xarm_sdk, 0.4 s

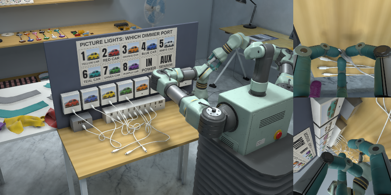R 570 -216 262, 40 56 -72, -91 15 -39, 31, tips 0 29 103, 18 11 146, -18 10 146. L 430 -58 81, 5 3 -100, 90 43 6, 13, tips 0 16 132, 12 -7 132, -12 -8 132. Base. Camera -650 927 924, 76 -46 -47, -51 -86 0
right.set_servo_cartesian([570.2, -216.3, 262.2, -151.9, 34.7, -82.5])
right.set_gripper_position(186)
right.move_thumb(0.0, 28.6, 102.6)
right.move_index(18.3, 10.6, 146.3)
right.move_middle(-18.1, 10.2, 146.4)
left.set_servo_cartesian([429.7, -58.0, 81.4, 176.7, -0.5, 115.8])
left.set_gripper_position(79)
left.move_thumb(0.0, 15.9, 132.3)
left.move_index(11.9, -7.3, 131.8)
left.move_middle(-11.8, -7.6, 131.5)
base.move(0.0, 0.0, 0.0)

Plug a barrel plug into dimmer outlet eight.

right.set_servo_cartesian([570.3, -216.5, 262.0, -151.9, 34.7, -82.5])
right.set_gripper_position(188)
right.move_thumb(0.0, 28.6, 101.9)
right.move_index(18.3, 10.5, 146.4)
right.move_middle(-18.8, 10.1, 146.2)
left.set_servo_cartesian([460.7, -43.0, 105.6, 173.3, -0.7, 100.6])
left.set_gripper_position(60)
left.move_thumb(0.0, 13.4, 130.4)
left.move_index(11.5, -5.3, 131.3)
left.move_middle(-11.5, -6.5, 131.1)
